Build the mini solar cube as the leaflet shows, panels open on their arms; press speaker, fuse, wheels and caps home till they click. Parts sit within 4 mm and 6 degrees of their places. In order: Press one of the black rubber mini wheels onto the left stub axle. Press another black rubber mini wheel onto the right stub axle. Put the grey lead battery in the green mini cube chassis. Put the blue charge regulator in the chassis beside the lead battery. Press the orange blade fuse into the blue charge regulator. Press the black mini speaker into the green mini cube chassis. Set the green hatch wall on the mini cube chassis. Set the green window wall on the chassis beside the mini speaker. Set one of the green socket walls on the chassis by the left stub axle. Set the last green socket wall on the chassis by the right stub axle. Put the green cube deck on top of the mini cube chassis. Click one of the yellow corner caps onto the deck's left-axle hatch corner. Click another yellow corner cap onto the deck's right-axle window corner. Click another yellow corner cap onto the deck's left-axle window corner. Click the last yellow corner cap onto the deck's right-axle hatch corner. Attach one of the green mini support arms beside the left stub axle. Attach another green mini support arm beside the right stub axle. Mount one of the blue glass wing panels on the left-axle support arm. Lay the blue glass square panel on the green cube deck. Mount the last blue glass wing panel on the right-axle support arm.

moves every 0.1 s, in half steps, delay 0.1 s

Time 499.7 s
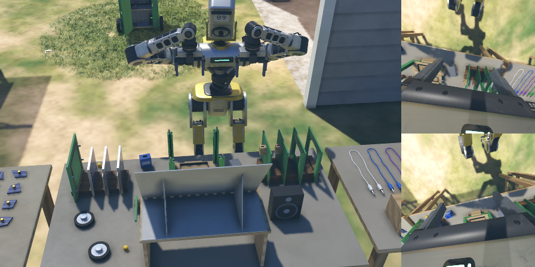C537 R484749693500600500600500507110e420727702 L552739674500600500600500507110e608717706

hold
R500494500 L500494500
R500482500e500482500 L500482500e500482500
R500466500e500464500 L500466500e500464500
R500452500e500454500 L500452500e500454500
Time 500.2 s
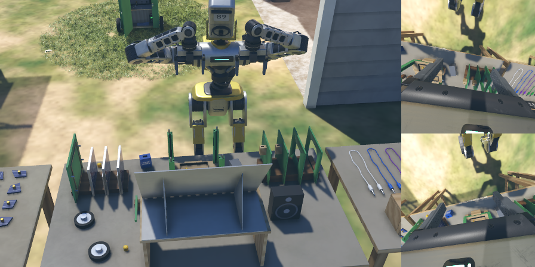C537 R484746693500600500600500507110e420726702 L552736674500600500600500507110e608715706

R500446500e503452501 L500446500e496452501
R500452500e503456501 L500452500e497456499
R500460500e500460500 L500460500e500460500
R500462500e500460500 L500462500e502460499
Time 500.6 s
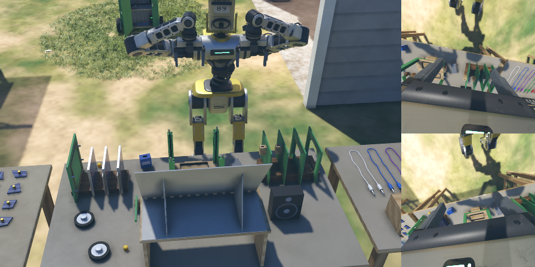C537 R484735693500600500600500507110e421716702 L552725674500600500600500507110e607705706

R500468500e497462499 L500468500e504462499
R500484500e496476501 L500484500e506476498
hold
R500500500
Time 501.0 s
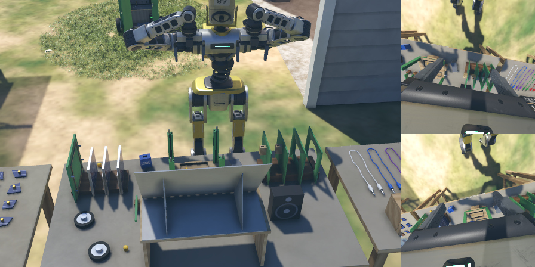C537 R484730693500600500600500507110e420708702 L552720674500600500600500507110e608698705

hold
hold
R498504497499510498460e492496510 L506508498498490501460e511494509
R496512491498524497460e483490521 L515518494498478504460e525490522
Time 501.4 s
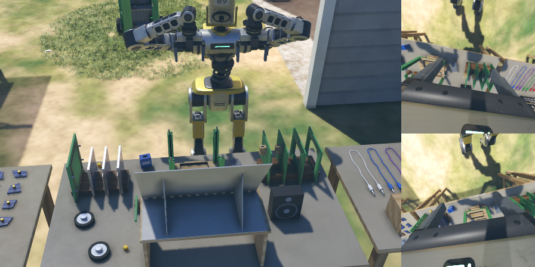C537 R484730693500600500600500506110e420708702 L552720674500600500600500508110e608698705

R497520488498536494460e477486530 L526528492498468504460e535490530
R494522485498544494475e477492530 L532536490497460507475e539498529
R491524480497552492500e477504523 L537544487496450508500e546512524
R490526475498556489500e476514519 L540548487497444509500e547522523
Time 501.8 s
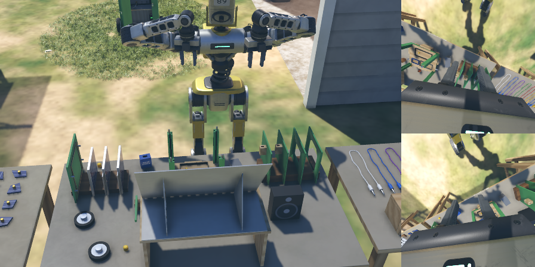C537 R482734690504600498597496477046e416706707 L558727672496600497594504534045e615696711

R488528475499558488500 L541548489498442511500
R482526474499560488500 L543546492500442510500
R478522471499560488500 L546540493500442510500
R473518468502560489500 L546534493499440513500
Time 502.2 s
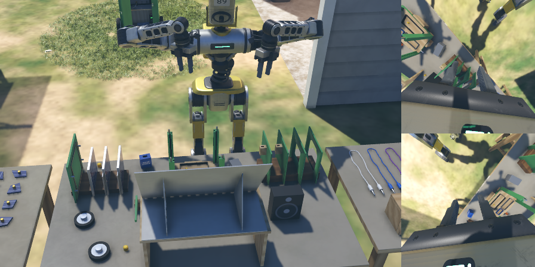C537 R480740685510599494581489442046e411710711 L566736670492599494574511566045e625702716

R468516464504558488500 L546526493502440513500
R466516460503558486500 L546520493502442513500e534516535
R460514459503558486500 L547514495502442513500e533520533
R454510461505556487500 L548506496503440515500
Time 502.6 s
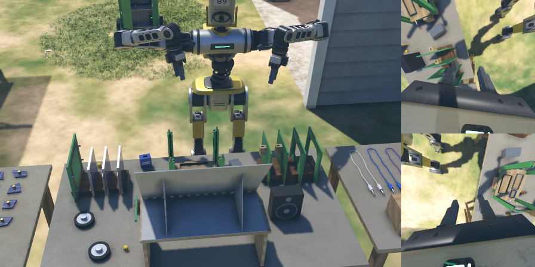C537 R472744676517598490541484410046e405715716 L577743668485598488531516594045e634707723

R453506459507556486500 L549504498506440515500
R453506457507556486500 L549504498506442515500
R455508458507556486500e487508521 L549506498506442515500
R458510463509556484500e487510521 L548508499507442517500
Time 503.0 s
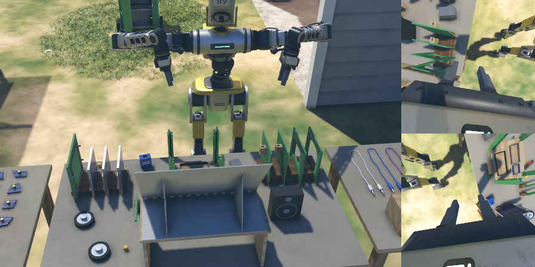C537 R462745667523597487498487401046e402719720 L588744668480597484486513598045e640712730

R460508467509556484500e490514514 L547510497508442519500
R462510465510556483500e491518511 L547512495508444519500
R464512469510556483500 L549516493508444519500
R466514472512556482500 L549520493509444520500
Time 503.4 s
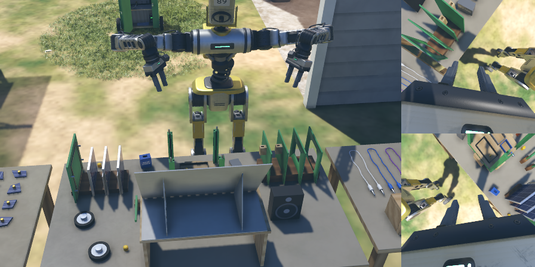C537 R453748660529594484456498410046e399722724 L598746667474594479444503583045e645717738

R469512475512554482500 L549520493511446519500
R471514479512552482500 L546518493511450519500
R476512483510544483500 L539514493510456518500
R481510486510534486500 L533512495509464513500
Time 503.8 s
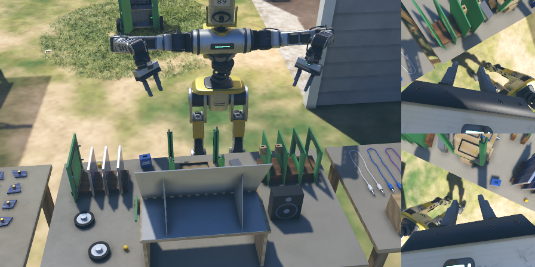C537 R447751655534592480425513435045e398725726 L608751666469592475417487555045e648722744

R487508492508524490500 L522508497506476508500
R491506494504516495500 L513506498503484505500
R496502498502508499500 L506502498502492503500
hold
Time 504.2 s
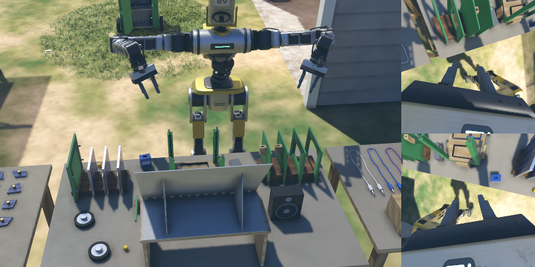C537 R444752653536591478417521449045e397726727 L613752665468591474410479539045e649724746

R500500500500500500500 L500500500
hold
hold
B502500494
B506500484
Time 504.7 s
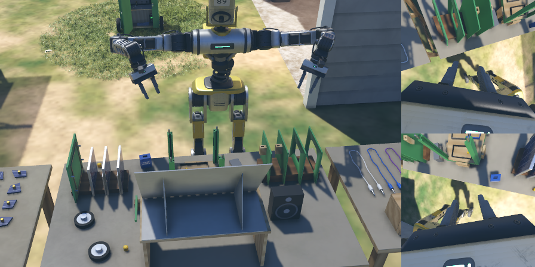C537 R444752653536591478416521449045e397726727 L613752665467591474410479539045e649724746

B511500473
L498500497 B515499463
R497500499 L498500497 B518499453
B522499444
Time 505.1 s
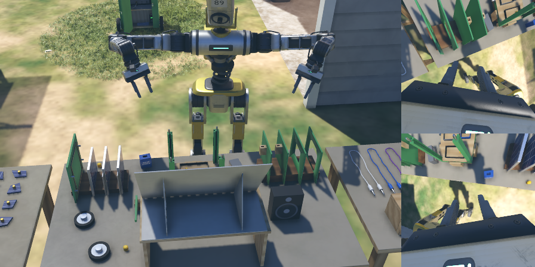C537 R434752655534591475412521457045e394726733 L603752652465591477414479547045e647724732

B525499436
L499502498 B527498430
B528498426
B530498423
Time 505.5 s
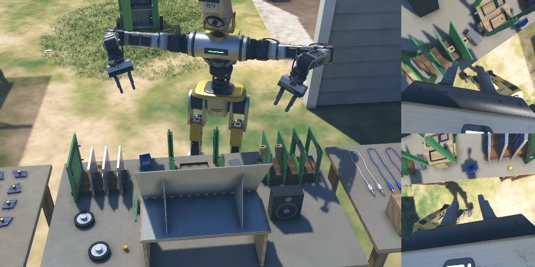C537 R412752664528591469405521475045e389726747 L577752627461591484425479563045e637724698

R499500503 B530498421
L499500498 B530498422
B529498424
B528498428
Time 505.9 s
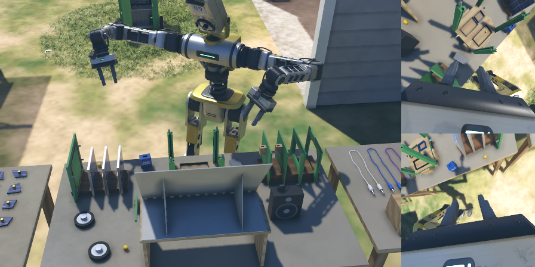C537 R389752680520591463402521498045e387727765 L541752604459591494442479579045e616724660

B526498433
R500500500 B524499439
R500500500 B520499447
L503500501 B517499457
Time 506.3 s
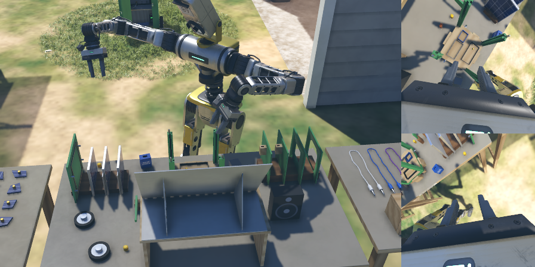C537 R374752696513591460404521518045e388727781 L508752592458591502459479589045e591724631

R502500499 B513499467
B509500477
L503498501 B504500488
R502498499 L506498501 B504500501
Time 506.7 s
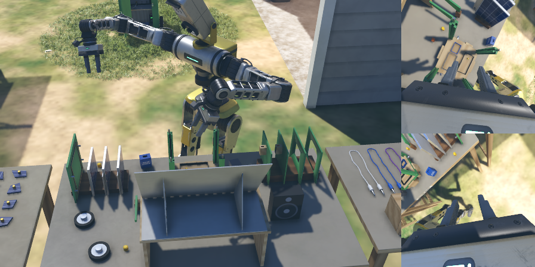C537 R367752705509591459406521526045e390727789 L492752589459591506467479592045e576724619

R502498499 B510500515
B520501530
R498502494 L498504494 B530501543
R500502493 B538502554
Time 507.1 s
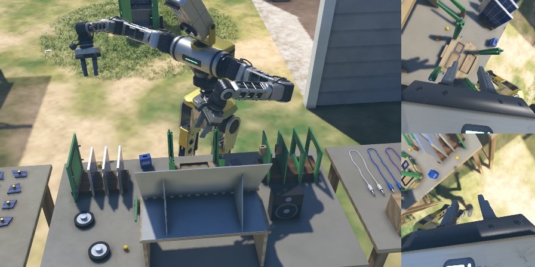C537 R366752692511591459404521520045e385726781 L497752585458591503462479590045e578724618

B544503563
L502500499 B548503569
R501500497 B550503572
B550503572
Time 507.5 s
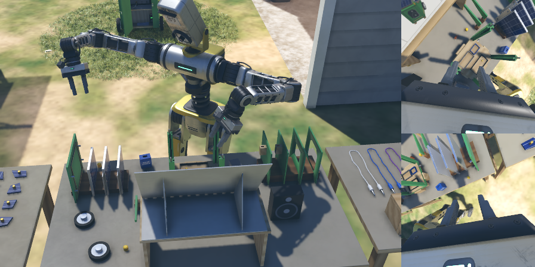C537 R364752649519591462402521501045e366726743 L513752570458591495445479581045e586724619

B547503569
B543503563
B536502553
B528501541
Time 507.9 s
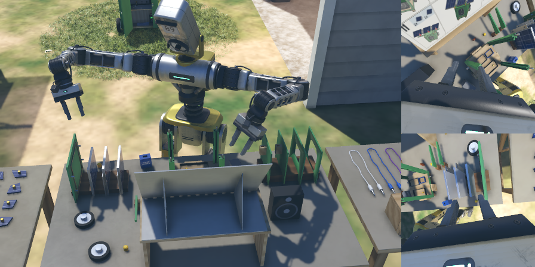C537 R370752606526591467404521482045e353726697 L533752558460591487430479568045e594724621

B519501528
R499498506 L498498504 B509500514
R499498506 L497500502 B501500510
B496500519
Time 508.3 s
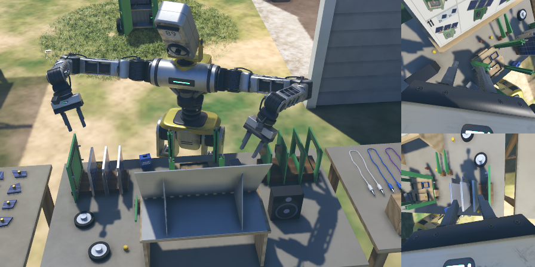C537 R375752591528591469406521475045e351726676 L541752555461591484425479563045e598724623

L501500502 B494500536
R503500498 B492499552
R503500498 L504500499 B491499562
R502500499 B490499566
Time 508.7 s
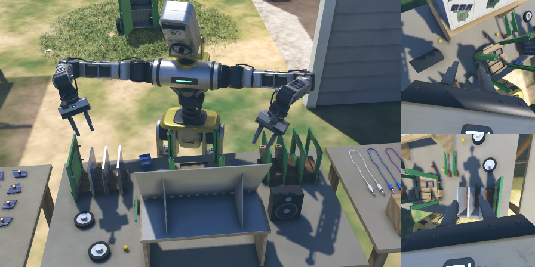C537 R387752582532591473409521464045e353726666 L556752567463591480418479553045e604724637

L501498502 B490500565
B491500558
B493500547
L497500499 B495499531
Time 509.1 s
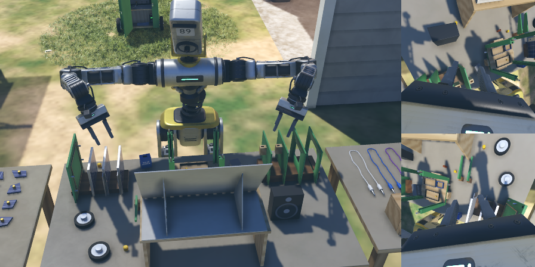C537 R409752571537591479418521447045e359726646 L577752587468591473410479537045e611724666

R496502501 L496500498 B498500514
L495500496
R497500499 L498502497500500500500
hold
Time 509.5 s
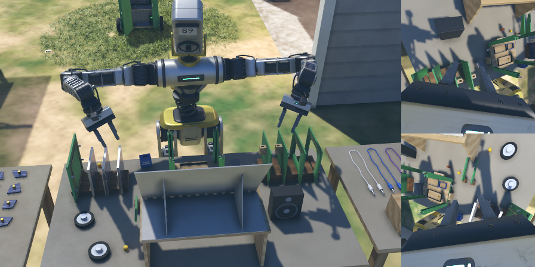C537 R413752569537591480420521444045e361726640 L580752591469591472408479534045e612724674

hold
hold
hold
R498510494503508505505
R495518486506518508500
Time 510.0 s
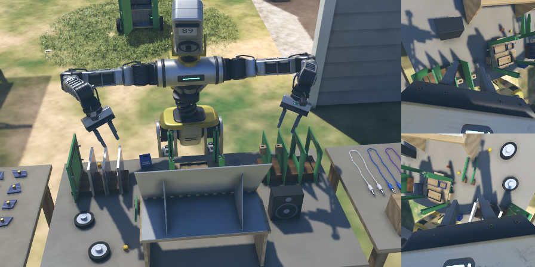C537 R412752569537591480420521444045e361726640 L581752591469591472408479534045e612724674

R494528477509528513500
R490538471511536517500
R484546470511544519500
R480552470507548522500
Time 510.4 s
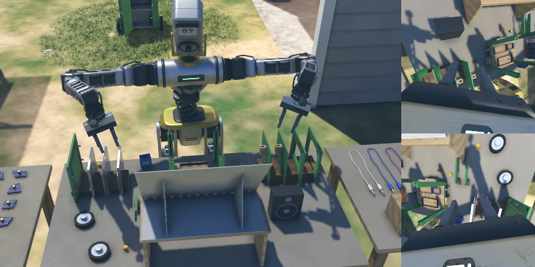C537 R411758564525595480409516462050e364725636 L581752591469591472408479534045e612724674

R475554471506550523500
R474556472503552522500
R472558473500552522500
R469560475499550523500
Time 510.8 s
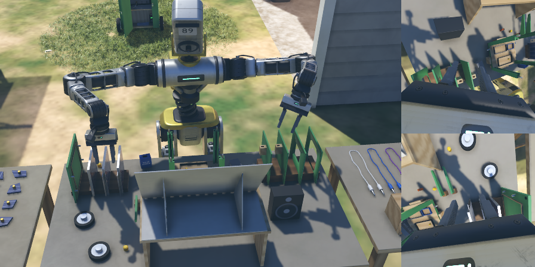C537 R406770558502598480400502499051e368725630 L581752591469591472408479534045e612724674

R468558474497550524500e523500470
R468558474494550523500e526500468
R468556478490550524500
R468556481487550523500
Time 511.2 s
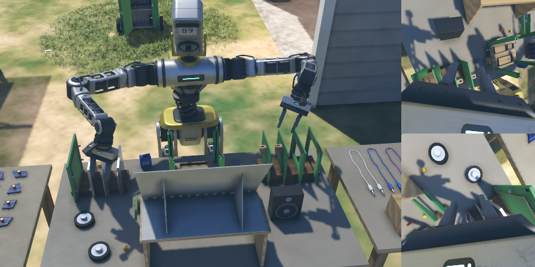C537 R399783552477596482408485537051e373726623 L581752591469591472408479534045e612724674

R466556479484550523500
R465558478483548524500
R466558479478546525500
R468556481476544526500
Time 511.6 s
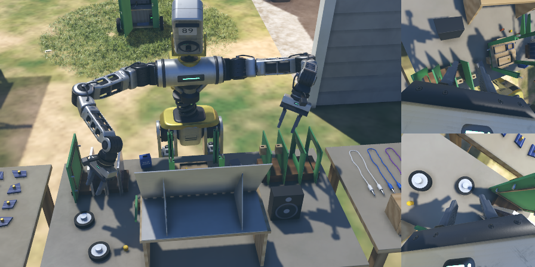C537 R392795548455588485432477569050e379730615 L581752591469591472408479534045e612724674

R469552483474542525500
R469550483472542526500
R470546484471538525500
R472542488473534524500
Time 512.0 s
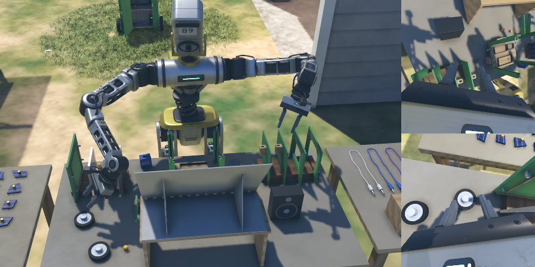C537 R385807544434574488463482591050e389738608 L581752591469591472408479534045e612724674

R477534491475528520500
R486528493480522516500
R489518495486514512500
R492512496491508508500
